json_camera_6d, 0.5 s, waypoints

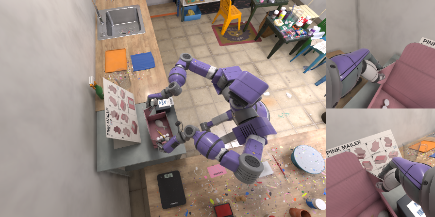R -92 2 1008, -36 86 37, -84 -47 27, 1, tips 16 37 124, 22 54 126, 4 52 125, -12 51 121. L -24 205 904, -61 4 79, 46 -80 39, 1, tips 15 -37 124, 21 -54 127, 5 -52 124, -12 -52 121. Base. Camera 1065, -3 -45 -89
{"right": {"position": [-0.092, 0.002, 1.008], "rotation": [-0.404, 0.215, -0.889, -0.841, -0.470, 0.269], "gripper": 0.001, "thumb": [0.016, 0.037, 0.124], "index": [0.022, 0.054, 0.126], "middle": [0.004, 0.052, 0.125], "ring": [-0.012, 0.051, 0.121]}, "left": {"position": [-0.024, 0.205, 0.904], "rotation": [-0.648, -0.603, -0.466, 0.459, -0.797, 0.393], "gripper": 0.001, "thumb": [0.015, -0.037, 0.124], "index": [0.021, -0.054, 0.127], "middle": [0.005, -0.052, 0.124], "ring": [-0.012, -0.052, 0.121]}, "base": [0.000, 0.000, 0.000]}

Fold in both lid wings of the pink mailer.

{"right": {"position": [-0.082, 0.005, 1.010], "rotation": [-0.407, 0.213, -0.888, -0.840, -0.470, 0.272], "gripper": 0.015, "thumb": [0.016, 0.031, 0.123], "index": [0.021, 0.063, 0.125], "middle": [0.004, 0.060, 0.125], "ring": [-0.012, 0.060, 0.121]}, "left": {"position": [-0.022, 0.202, 0.908], "rotation": [-0.647, -0.600, -0.471, 0.459, -0.799, 0.388], "gripper": 0.014, "thumb": [0.015, -0.034, 0.123], "index": [0.021, -0.066, 0.125], "middle": [0.005, -0.060, 0.125], "ring": [-0.012, -0.060, 0.121]}, "base": [0.000, 0.000, 0.000]}
